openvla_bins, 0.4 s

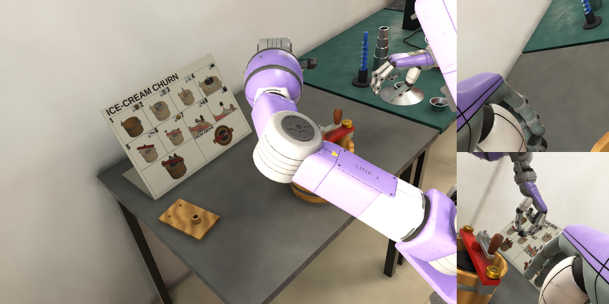R 420 -158 1035, -39 78 50, -92 -38 -12, 32, tips 14 23 125, 24 70 125, 6 70 126, -10 40 66. L 148 -132 1046, 14 78 61, -4 62 -78, 11, tips 15 -33 124, 24 -58 125, 6 -61 125, -10 -43 56. Base. Camera 1557, -14 -78 -61

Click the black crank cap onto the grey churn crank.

128 128 128 128 128 128 86 128 128 128 128 128 128 128 128 128 128 128 128 158 144 98 125 118 121 0 128 128 128 128 129 127 128 128 127 128 128 128 128 128 128
